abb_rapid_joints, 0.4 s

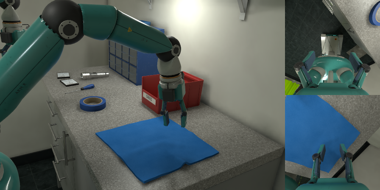R joints 46 19 79 -19 59 -35, 377 -630 93, 8 -16 -98, -10 -98 15, 43. L joints -37 30 83 -16 80 42, 439 -3 192, 0 0 -100, 0 -100 0, 96. Torso joints 537. Camera -321 -706 454, 90 24 -37, 27 -96 4
T_ROB_R: MoveAbsJ [46.2,19.1,78.7,-19.2,58.5,-35.0], vmax, fine, tool0;
T_ROB_R: g_MoveTo 43.4;
T_ROB_L: MoveAbsJ [-36.8,29.8,83.4,-16.2,79.7,41.6], vmax, fine, tool0;
T_ROB_L: g_MoveTo 96.0;
Set_torso [537.4];

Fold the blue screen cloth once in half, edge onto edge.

T_ROB_R: MoveAbsJ [37.7,11.9,94.7,-22.2,57.4,-16.1], vmax, fine, tool0;
T_ROB_R: g_MoveTo 47.1;
T_ROB_L: MoveAbsJ [-36.8,29.7,83.4,-16.2,79.6,41.5], vmax, fine, tool0;
